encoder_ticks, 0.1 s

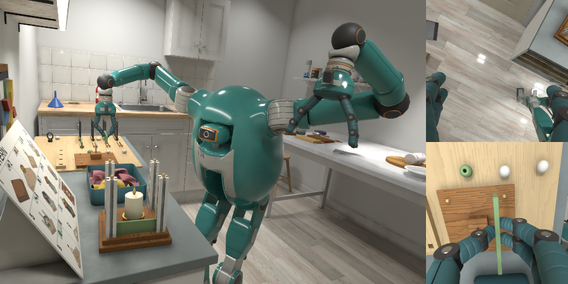R joints 92 128 -88 119 -74 76 36, 284 -516 133, -1 0 -100, -90 44 1, 0, tips 0 -8 145, 12 9 146, -12 9 146. L joints 117 124 -68 117 -66 100 -67, 325 453 338, 30 0 -95, 0 -100 0, 126, tips 0 75 145, 12 -74 147, -12 -74 147. Torso joints 454. Base. Camera 1010 658 451, -78 -59 -23, -62 78 10
3090,3501,1048,3405,1201,2915,2457,0,0,-8,145,12,9,146,-12,9,146,3374,3464,1279,3375,1292,3183,1286,126,0,75,145,12,-74,147,-12,-74,147,454,0,0,2048

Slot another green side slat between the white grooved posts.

3096,3442,1115,3461,1211,2947,2591,0,0,11,134,12,-6,139,-12,-6,139,3374,3464,1279,3374,1292,3182,1286,126,0,75,145,12,-74,147,-12,-74,147,454,0,0,2048
